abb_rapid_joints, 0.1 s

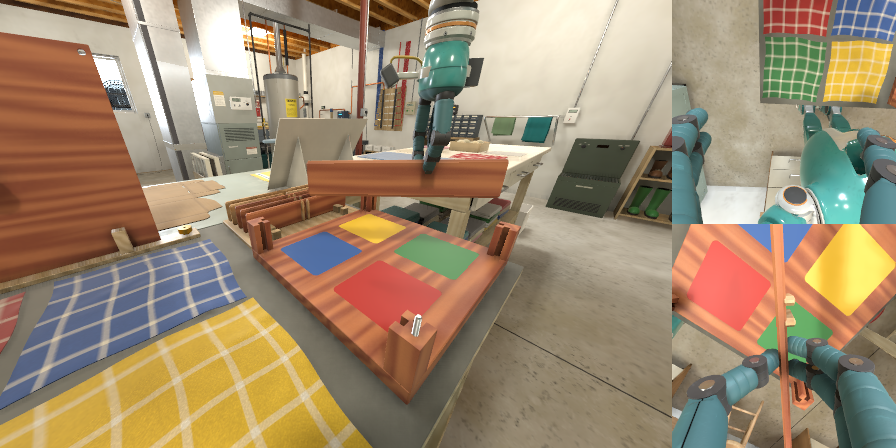R joints 118 107 -111 120 -77 78 -98, 348 -410 200, 0 0 -100, 65 -76 0, 2, tips 0 -10 145, 12 9 146, -12 9 146. L joints 0 147 40 82 -34 108 -61, 333 286 525, 0 0 -100, 0 -100 0, 126, tips 0 75 145, 12 -74 147, -12 -74 147. Torso joints 475. Base. Head -42 25. Camera 176 -62 261, 67 -61 -42, -67 -74 0
T_ROB_R: MoveAbsJ [118.0,106.7,-111.1,120.2,-77.0,78.3,-98.3], vmax, fine, tool0;
T_ROB_R: g_MoveTo 1.9;
T_ROB_R: Set_thumb [0.0,-10.4,144.5];
T_ROB_R: Set_index [11.5,8.7,146.4];
T_ROB_R: Set_middle [-11.5,8.5,146.3];
T_ROB_L: MoveAbsJ [0.0,147.0,39.5,82.3,-33.7,108.4,-61.5], vmax, fine, tool0;
T_ROB_L: g_MoveTo 126.1;
T_ROB_L: Set_thumb [0.0,75.1,145.4];
T_ROB_L: Set_index [11.5,-74.1,146.5];
T_ROB_L: Set_middle [-11.5,-74.1,146.5];
Set_torso [475.1];
Set_base [0.0,0.0,0.0];
Set_head [-41.9,24.9];

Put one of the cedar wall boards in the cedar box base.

T_ROB_R: MoveAbsJ [117.5,110.4,-110.2,123.8,-77.8,79.3,-107.5], vmax, fine, tool0;
T_ROB_R: g_MoveTo 0.0;
T_ROB_R: Set_thumb [0.0,11.0,132.7];
T_ROB_R: Set_index [11.5,-9.2,137.5];
T_ROB_R: Set_middle [-11.5,-9.3,137.5];
Set_base [-0.1,-0.1,0.0];
